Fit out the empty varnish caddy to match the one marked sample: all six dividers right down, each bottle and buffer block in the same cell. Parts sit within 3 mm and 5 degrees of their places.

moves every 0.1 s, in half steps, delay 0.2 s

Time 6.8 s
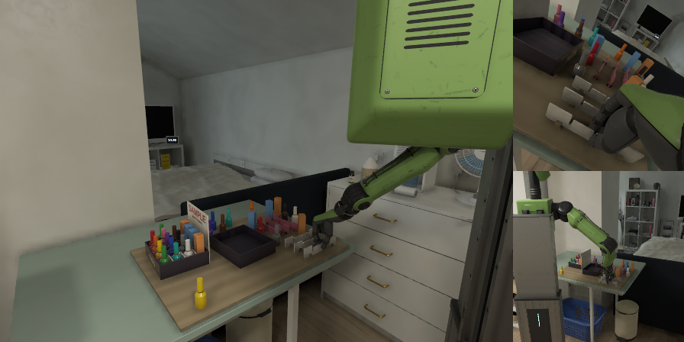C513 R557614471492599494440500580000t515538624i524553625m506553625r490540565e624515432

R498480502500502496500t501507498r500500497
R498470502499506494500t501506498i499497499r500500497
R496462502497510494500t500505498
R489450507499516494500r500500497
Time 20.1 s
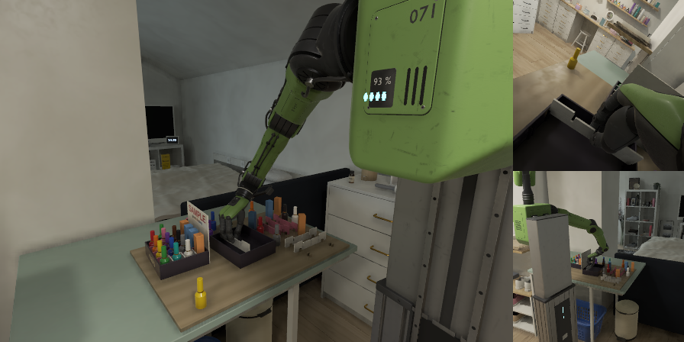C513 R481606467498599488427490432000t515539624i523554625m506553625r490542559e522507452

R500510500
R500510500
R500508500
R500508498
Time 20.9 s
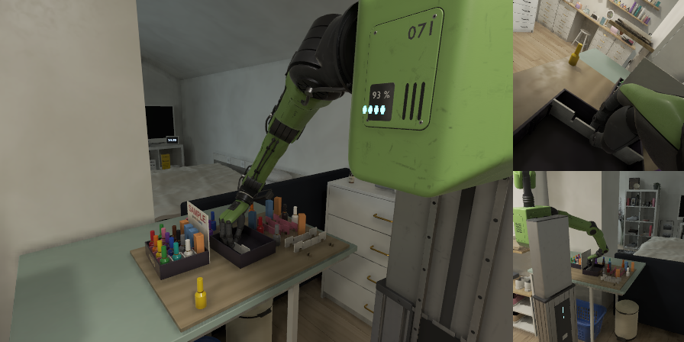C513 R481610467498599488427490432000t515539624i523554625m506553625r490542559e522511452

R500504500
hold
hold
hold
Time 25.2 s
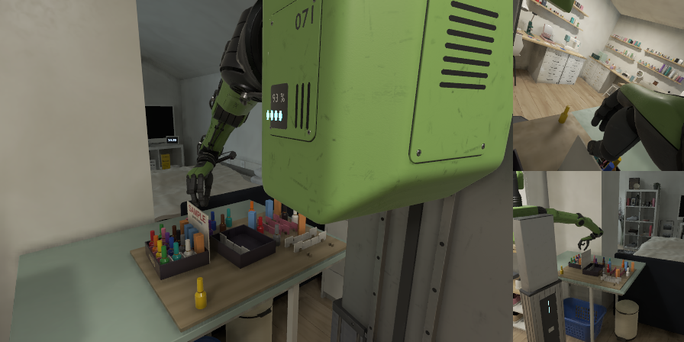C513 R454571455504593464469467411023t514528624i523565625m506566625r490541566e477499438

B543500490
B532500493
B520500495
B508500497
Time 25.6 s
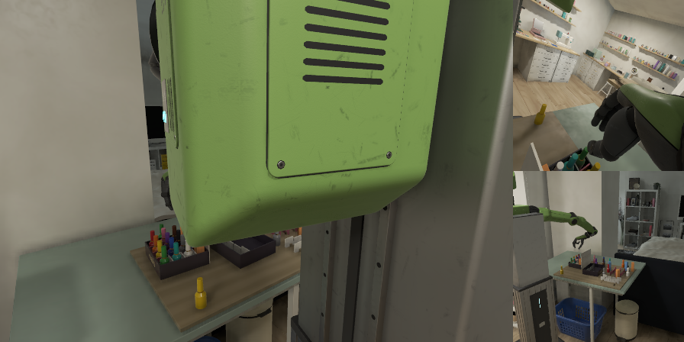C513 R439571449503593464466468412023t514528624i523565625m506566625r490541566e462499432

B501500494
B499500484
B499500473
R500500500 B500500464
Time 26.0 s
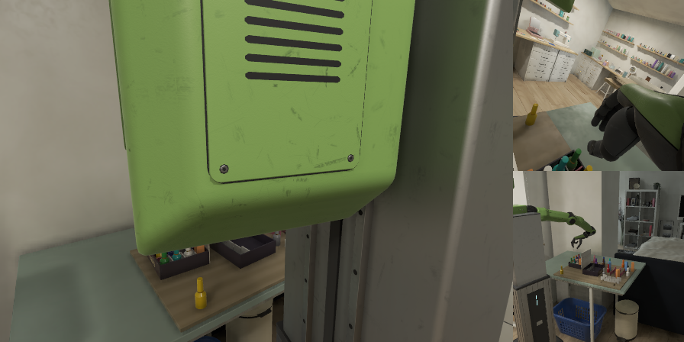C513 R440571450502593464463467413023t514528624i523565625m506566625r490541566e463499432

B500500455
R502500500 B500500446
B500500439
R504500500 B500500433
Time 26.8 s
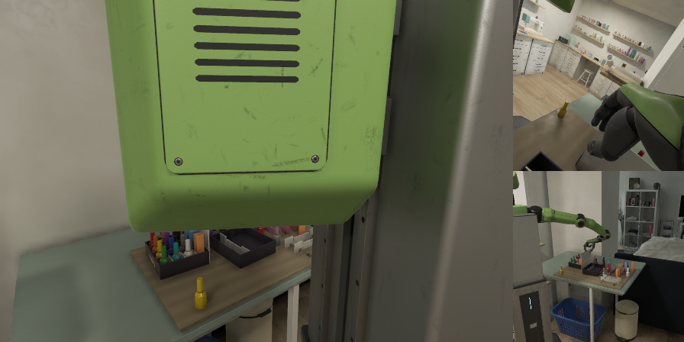C513 R490571465490593466435467431023t514528624i523565625m506566625r490541566e506499440

B500500421
B500500424
B500500427
B500500431
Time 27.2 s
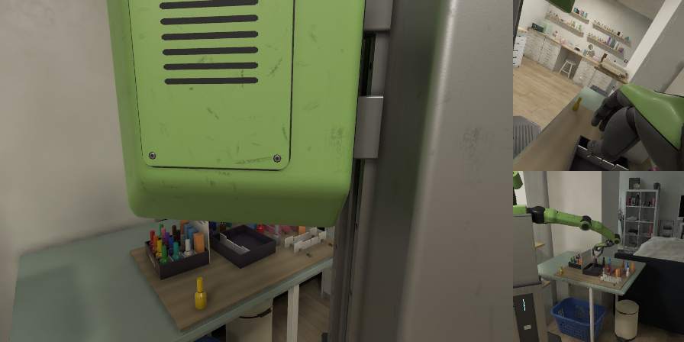C513 R522571465483593469422467446023t514528624i523565625m506566625r490541566e536499436

R498500500 B500500437
B500500444
R498500500 B500500453
B500500461
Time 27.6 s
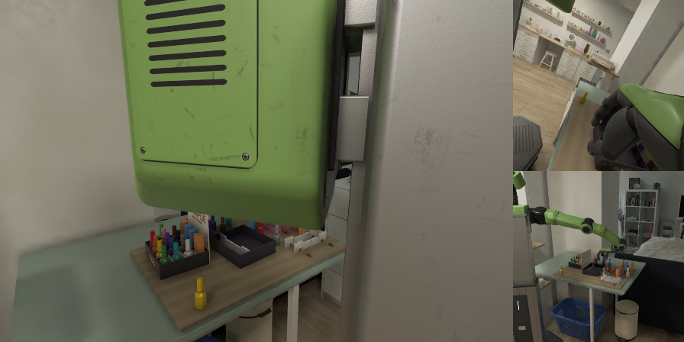C513 R555571457476593473412467465023t514528624i523565625m506566625r490541566e559499428

B500500470
R496500502 B500500480
B500500491
hold
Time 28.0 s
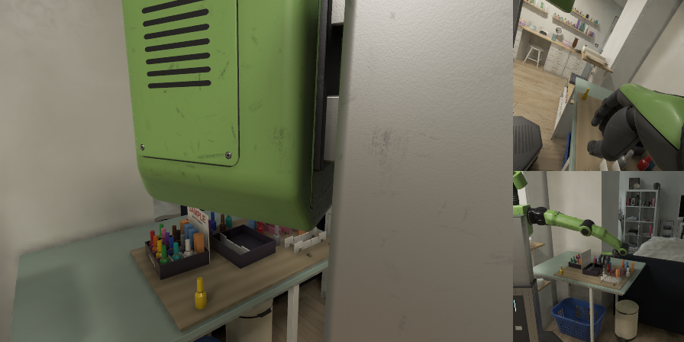C513 R568571452474593476409467473023t514528624i523565625m506566625r490541566e569499423

hold
hold
hold
R493500507498502496500
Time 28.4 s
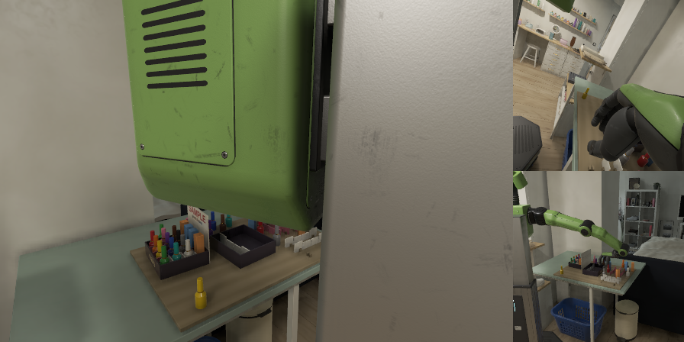C513 R568571452474593476409467474023t514528624i523565625m506566625r490541566e569499423

R484498521495506490500
R475498536491512483500
R466500549492516479500
R457502560494520475500
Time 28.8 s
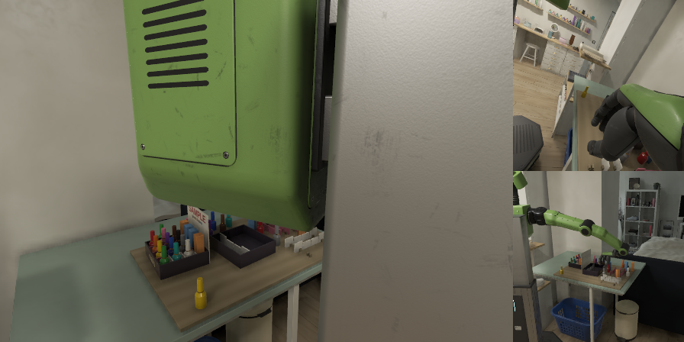C513 R566571456479594473406473479023t514528624i523565625m506566625r490541566e567497425

R452504566496524476500
R452508564500526480500
R455514560504528482500
R464524549503530484500
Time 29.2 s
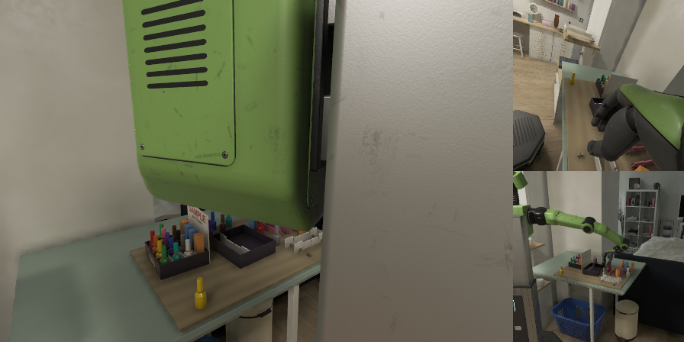C513 R557571468490595472401488494023t514528624i523565625m506566625r490541566e561494430

R473534538505532486500
R484544527505534490500
R490548517505534492500
R495550510503534492500
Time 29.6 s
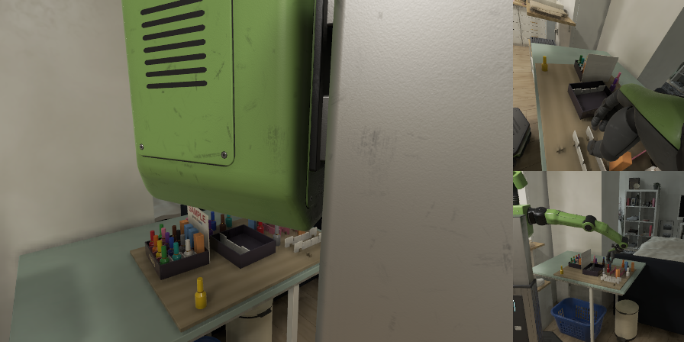C513 R550578478495597476402500517023t514528624i523565625m506566625r490541566e560494431

R499552506503534492500
R502552502503534494500
R500550500503534494500
R500550498503532494500
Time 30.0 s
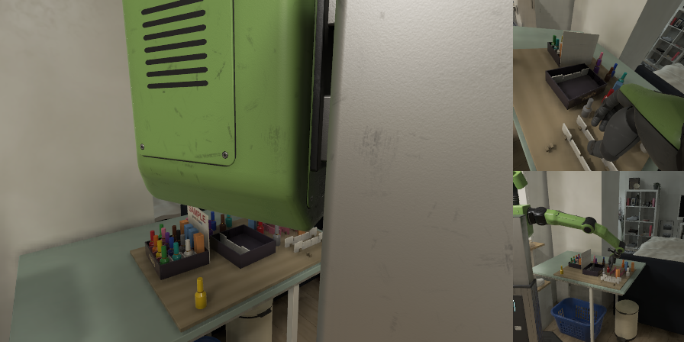C513 R549590480494597478411505545023t514528624i523565625m506566625r490541566e563497428

R500546498505532494500
R500540500504528496500
R498532498502522498500
R498522498500516498500
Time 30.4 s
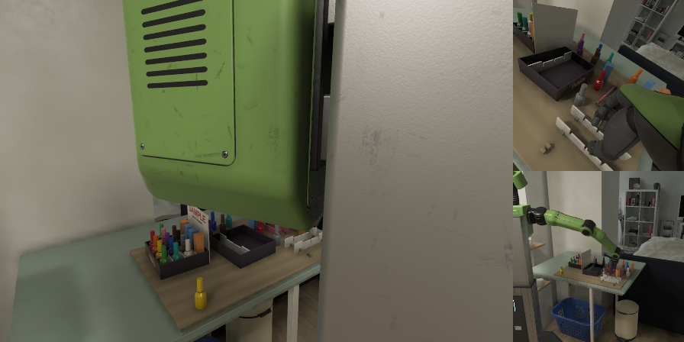C513 R549599480493598481423507564023t514528624i523565625m506566625r490541566e566501425

R500514500500512498500
hold
hold
hold
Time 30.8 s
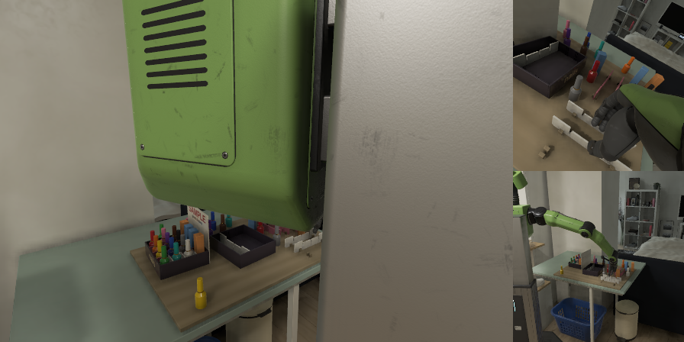C513 R549604479493598483431507572023t514528624i523565625m506566625r490541566e567502423

R500500500
Rt501504500i500497500m500496500
R502506500502504500500t501503500i500499500m500498500
R502514500504508500500t501507499i500498500m500497499r500500498
R502522500508512501500t500499500i500501500m500499500r500500501
R502528498508514501500t500503499i500498500m500497499r500499500
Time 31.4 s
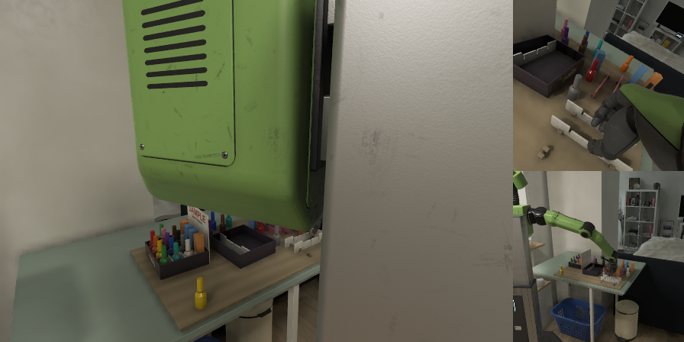C513 R549605480492598484433507574018t515531624i523564625m506563625r490541566e568504422

R500528498508512499500t500499501m500500501r500500501
R498524498508506497500t500502500i500499500m500499500
R498518498508502497500t500506499i500498499m500498499r500501498
R498512500506502497500t500501500i500499500m500499500r501500500
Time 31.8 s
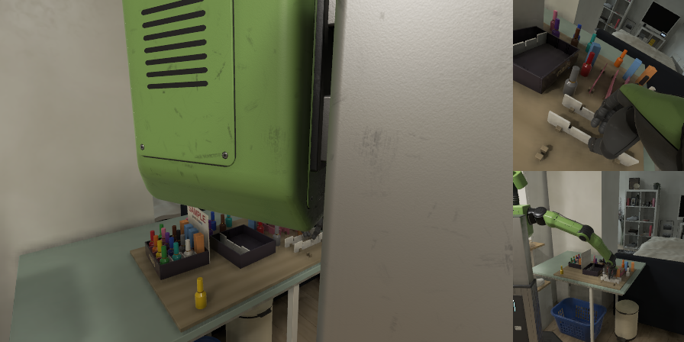C513 R549611480491599491439502580015t515533624i524562625m506562625r490540566e570509419

R500510500504502496500t500504499i500498500m500497499r500500499
R500508500504500496500t500499501i500498501m500497501r500499502
Rt500497501i500497501m500496501r500500501
Ri500496500m500497501
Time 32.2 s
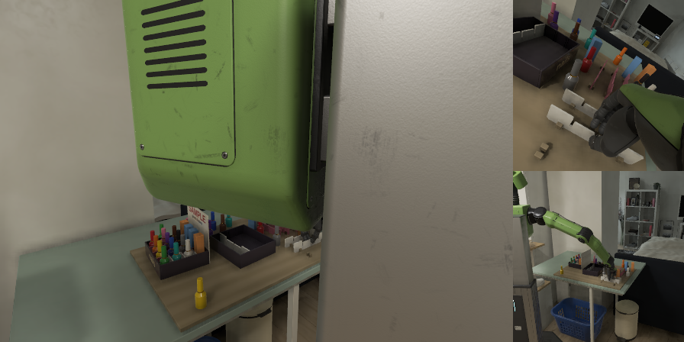C513 R549614480494600496440500580009t515536623i524560625m506559625r490540565e570511417

Ri500495500m500495500
Ri500494500m500494500
Ri500495500
Rt500502499i500498499m500499499
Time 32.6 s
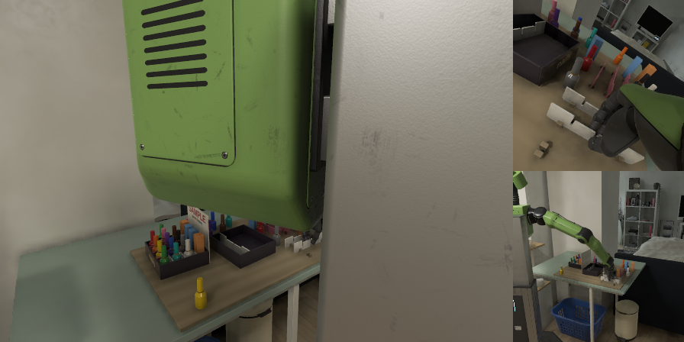C513 R549614480495600496440500580008t515533624i524556626m506555626r490540566e570511417

Rt500508498i499498498m500498498r500500499
Rt500504500i500498500m500499500r499500500
Rt500504501
Rt500501500i500501500m500499499
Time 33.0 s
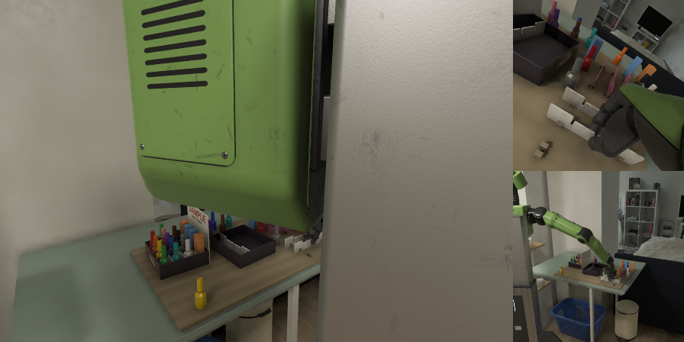C513 R549614480495600496440500580001t515536624i523552625m506552625r490540565e570511417

Rt501506497i499499498m500497497r500500498
R502502498t501509496i499497498m500495497r501500497
hold
Ri499496499m499495498r500500497
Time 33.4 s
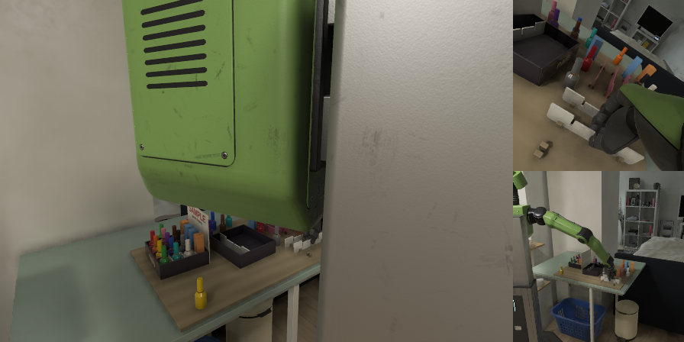C513 R549614480495600496440500580000t515537623i523552624m507551624r490540564e570511417

Rt501508498r500500497
Rm499495498
R500494500r500500497
R500482500e500482500
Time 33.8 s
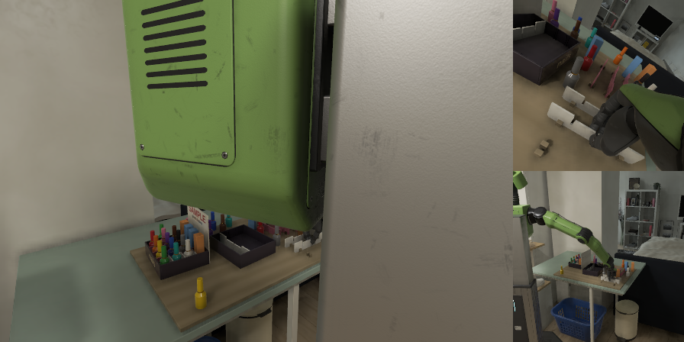C513 R549614480495600496440500580000t515537624i523551625m506551625r490541561e570511417

R500468500t501510497i500496498m500494497r500501497e500468500
R500460498e500462500
R498466498e500468498
R498484498i499496499r500501499e500484498
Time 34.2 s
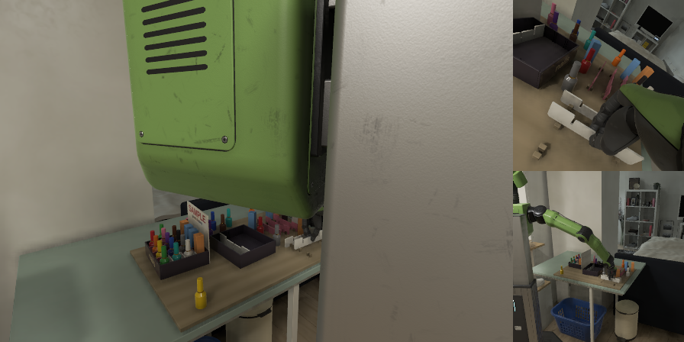C513 R549609480495600496440500580000t516537624i523551624m507550625r490541558e570505417

hold
hold
Rr500501499
R500498500
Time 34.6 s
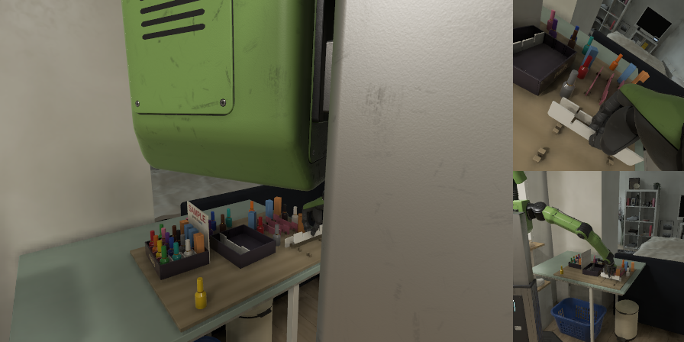C513 R549606480495600496440500580000t516537624i524551625m507550625r490542557e570503417

hold
R500490500e500492500
R500476500e500478500
R500462498e500462500
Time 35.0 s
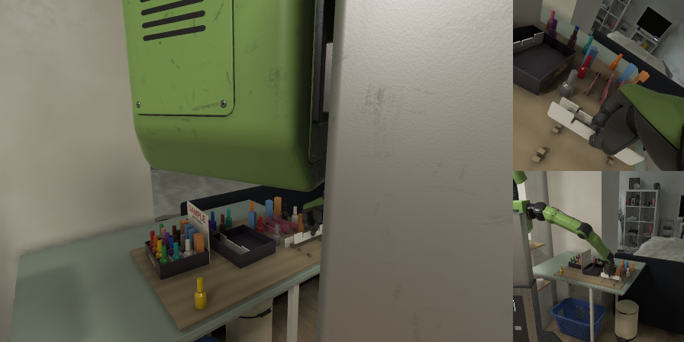C513 R549606480495600496440500580000t516537624i524551625m507550625r490543556e570502417

R500450498e500452502
R498446498e499448506
R498448498e499450506
R500454498e500456500
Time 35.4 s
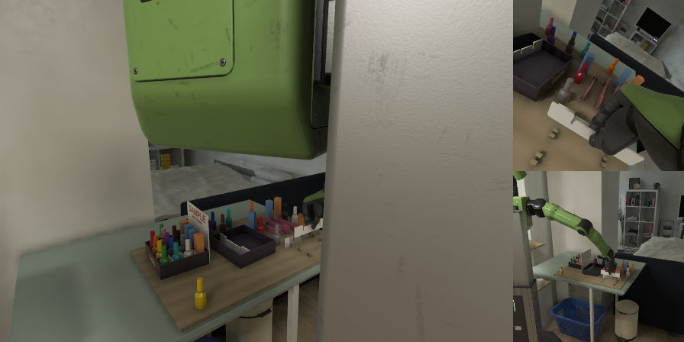C513 R549597480495600495440501580000t516537624i524551625m507550625r490543556e570492418

R500468496e503470494
R500486496
hold
hold
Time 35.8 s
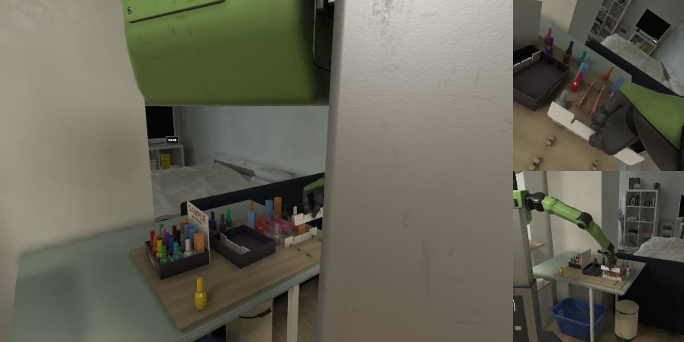C513 R549588479495600496440500580000t516537624i524551625m507550625r490543556e570485417

hold
hold
R489494511502502496500
R478490522507504493500t501507498i499497499m499496498
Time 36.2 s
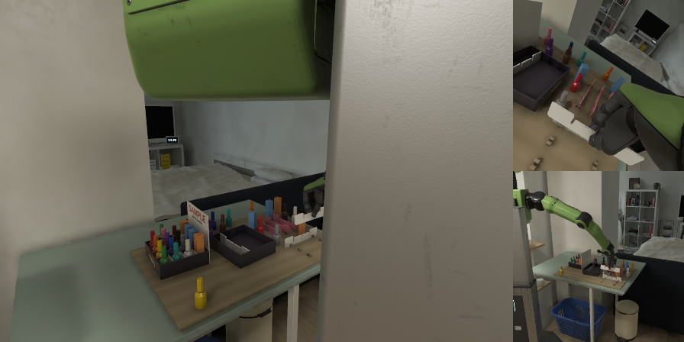C513 R549589480495600496440500580000t516537624i524551625m507550625r490543556e570485417

R459484533511508487500
R443480537513512485500t500506498
R431478534515514489500i499498499m499497499r500500501
R427478526515518493500t500505499
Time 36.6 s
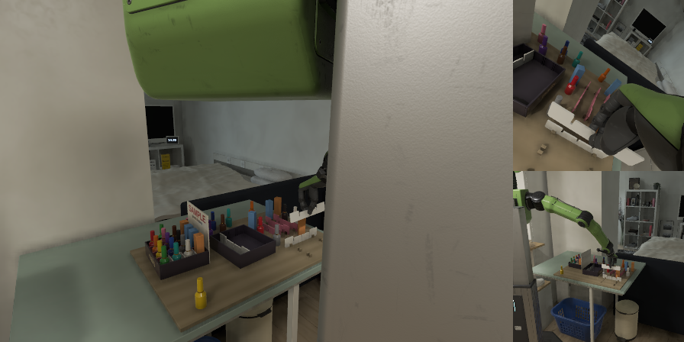C513 R541585486503600503445499583000t516537624i524551625m507550625r490543556e568481421

R431480514514524497500r500499501
R436484502514528501500r500499501
R442488495514532505500
R451490490511534507500r500500501
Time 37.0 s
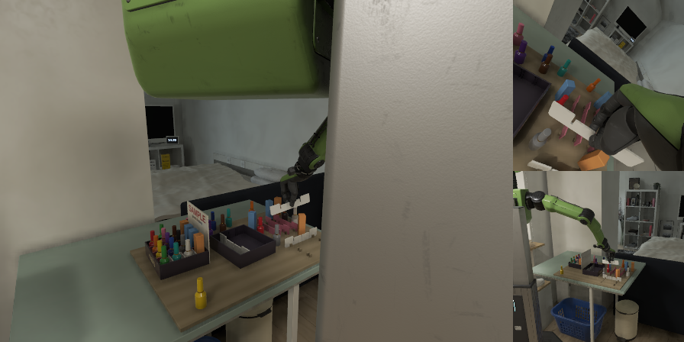C513 R528581490507599512458492590000t516536624i523551625m506550625r490543557e565482423

R457492486507534509500
R461494483507534511500t500505498r500500501
R466498481505534510500
R468498481503534510500
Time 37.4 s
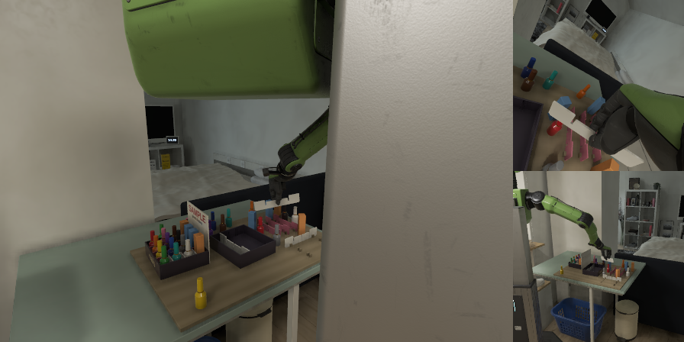C513 R517579488505598518483483597000t516536624i523551625m506550625r490542558e565490420

R468498481503534510500
R470498481501534510500
R469500483499536510500
R467500483499536510500
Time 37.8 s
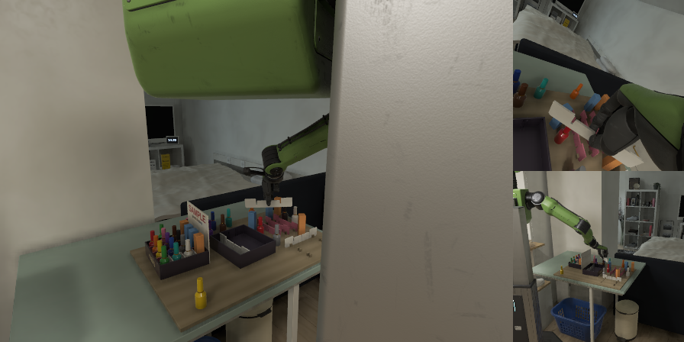C513 R510579484502598519510481598000t516536624i523551625m506550625r490542558e561501415

R467500483497534510500
R467500483497534510500
R467500483495534510500
R465500485493536507500
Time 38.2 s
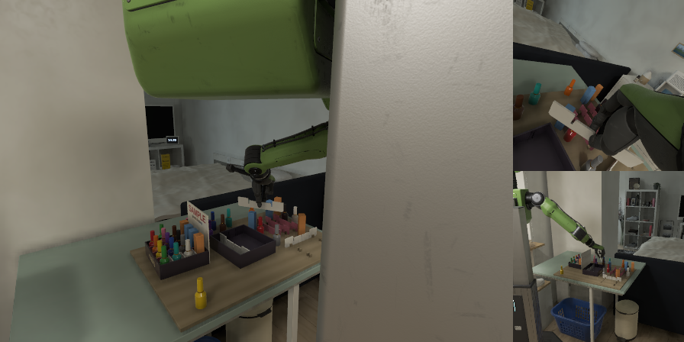C513 R503579480499599517538485591000t516536624i523551625m506550625r490542558e553512411

R465500485492536505500
R463498483492534505500
R468498481492530503500
R473496484492524503500
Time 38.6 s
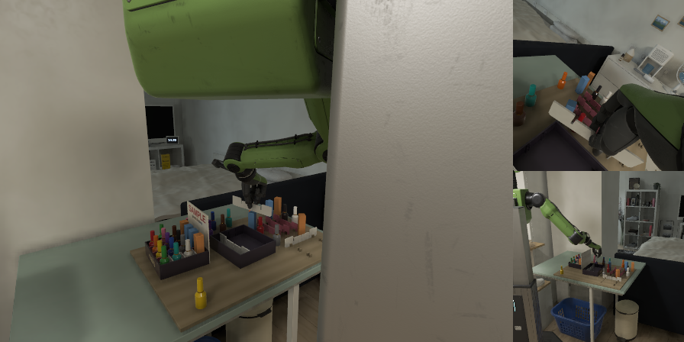C513 R495579476497599512562492578000t516536624i523551625m506550625r490542558e541520410

R479496488494518501500
R487498491496510500500
R492500495498504500500
hold
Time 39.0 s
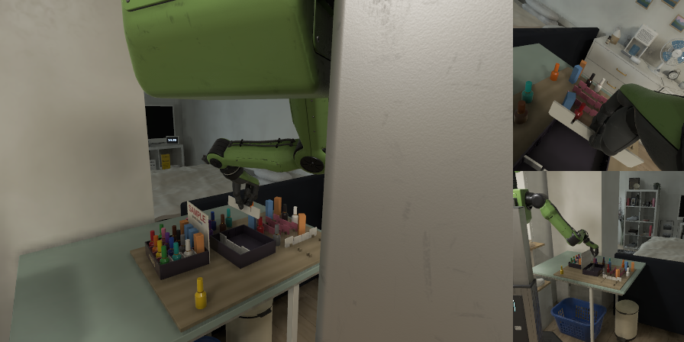C513 R489578473497600507574498567000t516536624i523551625m506550625r490542558e533523410

hold
hold
R500504500e500506502
R500516500e500518502
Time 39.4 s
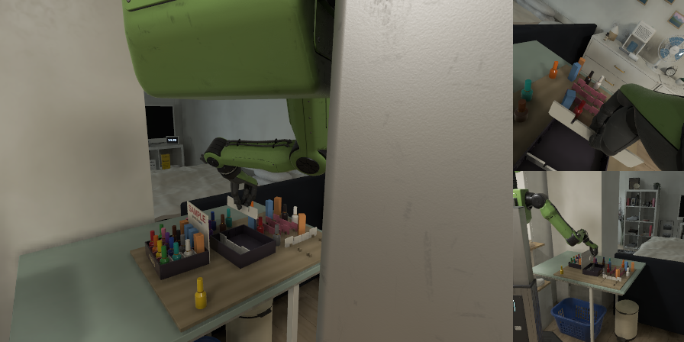C513 R489579473497600506575498566000t516536624i523551625m506550625r490542558e532524410

R500532500e498534500
R498544500e498542500
R498552500e496546498
R498552500e496546498
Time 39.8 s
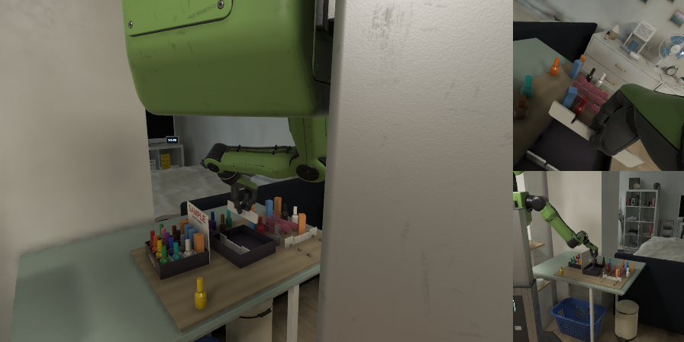C513 R489585473497600506575498566000t516536624i523551625m506550625r490542558e533530410

R500546498e498544500
R500532498e500542502
R500516500e500524502
hold
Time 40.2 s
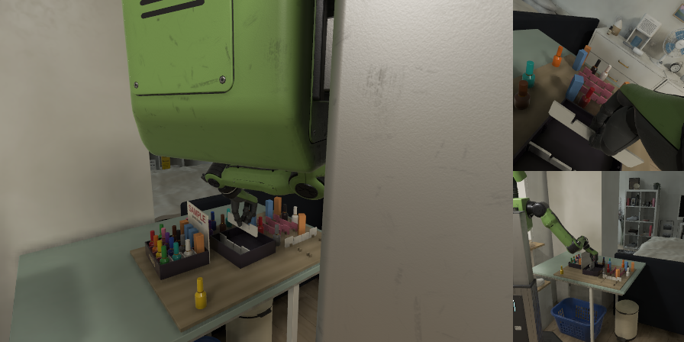C513 R489595473497600506575498566000t516536624i523551625m506550625r490542558e533540410

Rt499504499
R500500498
hold
hold
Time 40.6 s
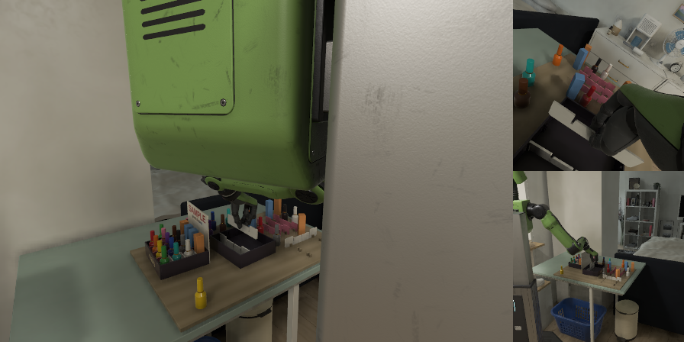C513 R489596473497600506575498566000t515536624i523551625m506550625r490542558e533541410

R500500500498500498500
R502498498496498496500
R502496498
hold
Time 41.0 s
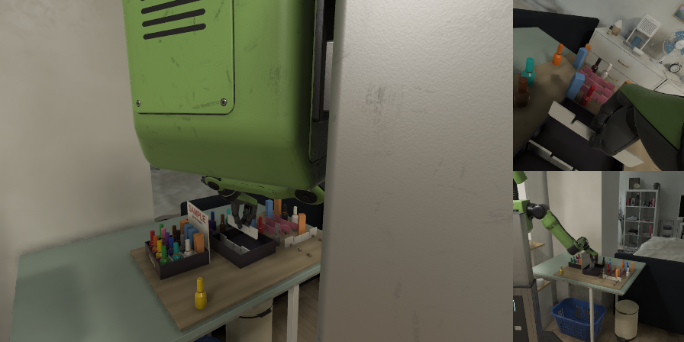C513 R489596472498600505574498567000t515536624i523551625m506550625r490542558e532541410

hold
hold
R500508500e500506500
R500522500e500522500
R500534498e500536500
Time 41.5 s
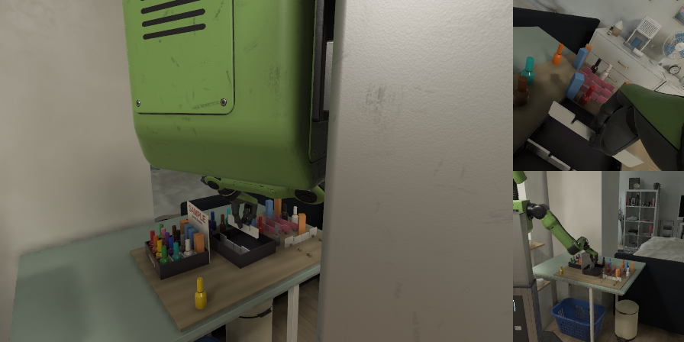C513 R490596472499600505574498567000t515536624i523551625m506550625r490542558e532541410

R500540498e500540500
R498534500e500536500
R498518500e500522502
hold
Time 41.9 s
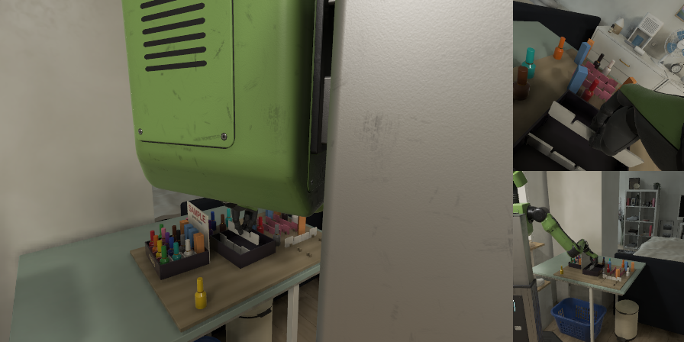C513 R490603472499600505574498567000t515536624i523551625m506550625r490542558e532549410

hold
hold
hold
R500500502
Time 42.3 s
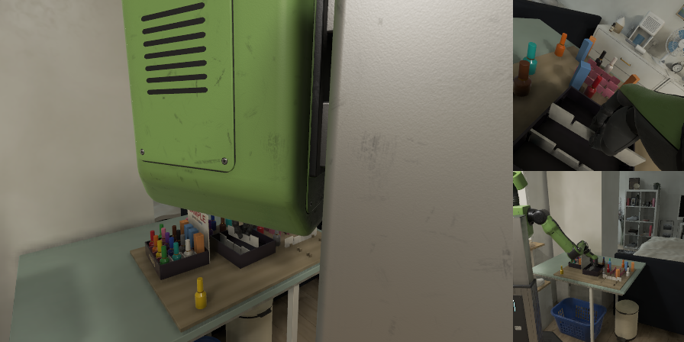C513 R489604472499600505574498567000t515536624i523551625m506550625r490542558e532550410

hold
hold
R500500500
hold
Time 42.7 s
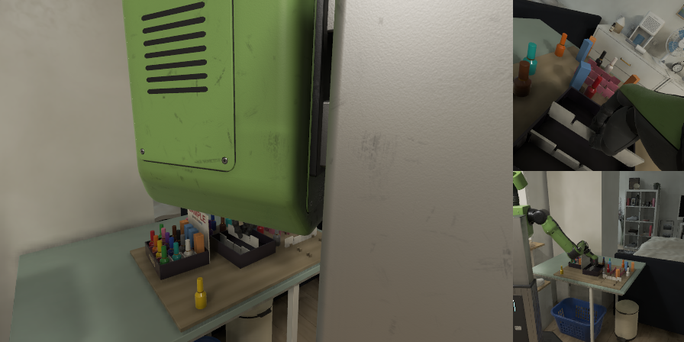C513 R489604473499600505574498567000t515536624i523551625m506550625r490542558e532550410

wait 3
R500502500
R500504500
R500506500e500508500
R500508500e502510500
R500508500e500510500
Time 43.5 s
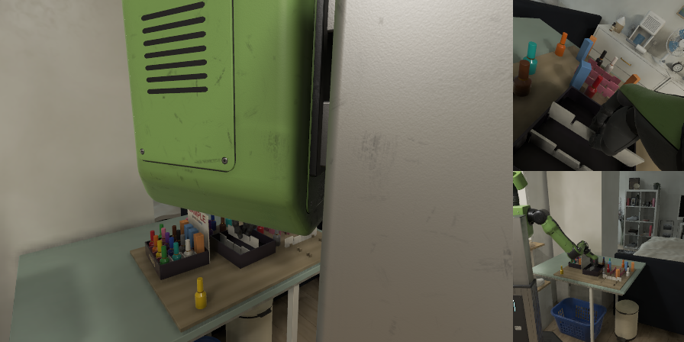C513 R489605473499600505574498567000t515536624i523551625m506550625r490542558e532551410

R500506500e500508500
R500508498e500510500
R500508500e500510500
R500510500e500510500
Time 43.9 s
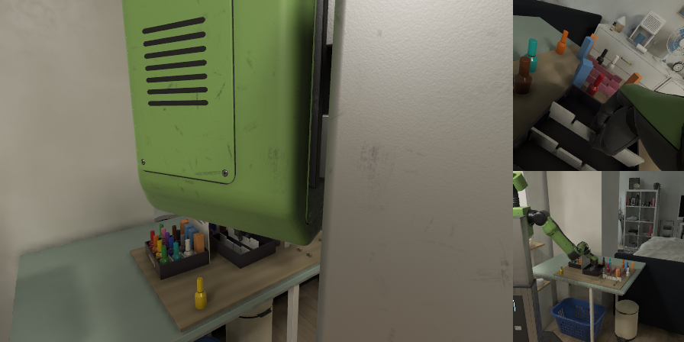C513 R489607473499600505574498567000t515536624i523551625m506550625r490542558e532553410

R500510500t500505499i500499500m500498499e500510500
R500510500e500510500
R500508500e500510500
R500508500e500508500
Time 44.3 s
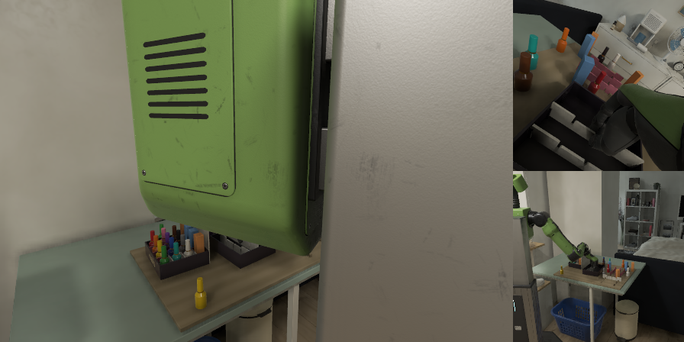C513 R489609473499600505574498567000t515536624i523551625m506550625r490542558e532555410

R500506500e500506500
R500506500e500506500
Re500506500
R500504500
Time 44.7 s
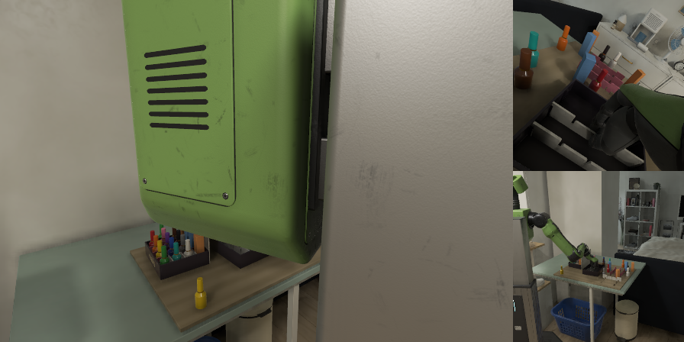C513 R489611473499600505574498567000t515536624i523551625m506550625r490542558e532556410

hold
hold
R500500500
hold
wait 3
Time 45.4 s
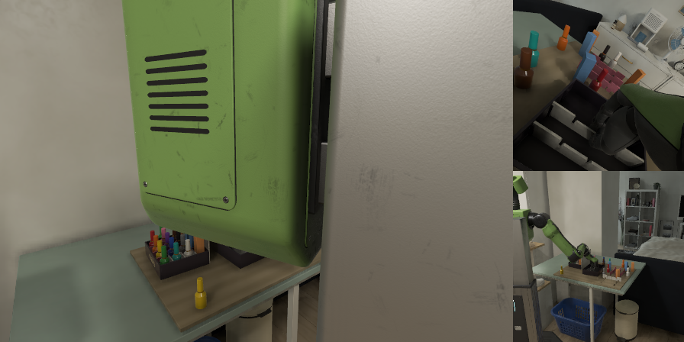C513 R489611473499600505574498567000t515536624i523551625m506551625r490542558e532557410

Rt500503499m500499499
Rt499500500i500499500m500499500
Rt500498500i500502500m500502500
Rt500497500i500503500m500503500
Rt500496500i500505500m500504500
Rt500496500i500507500m500509500r500499502
R500500500t500499500i500506500r500499504
Rt500501500r500499505
